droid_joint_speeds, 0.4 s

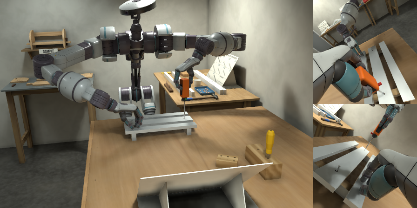R joints 105 51 -100 99 136 -49 -80, 632 -87 878, -5 29 -96, -19 94 29, 8, tips 21 44 153, 30 72 155, 6 72 155. L joints 111 74 -82 126 109 -61 -32, 536 219 1052, 0 0 -100, -18 98 0, 35, tips 21 -30 153, 29 -85 154, 5 -86 154. Torso joints 451. Base. Camera 2153 -198 1496, -94 15 -31, 16 99 -3

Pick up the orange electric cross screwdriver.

[0.00, 0.00, 0.00, 0.00, 0.00, 0.00, 0.00, 0.86, 0.000, 0.003, 0.002, 0.000, 0.000, 0.000, 0.000, 0.000, 0.000, -0.02, 0.00, 0.00, 0.00, -0.01, 0.01, -0.01, 0.83, 0.000, 0.000, 0.000, 0.000, 0.000, 0.000, 0.000, 0.000, 0.000, 0.000, 0.000, 0.000, 0.000]
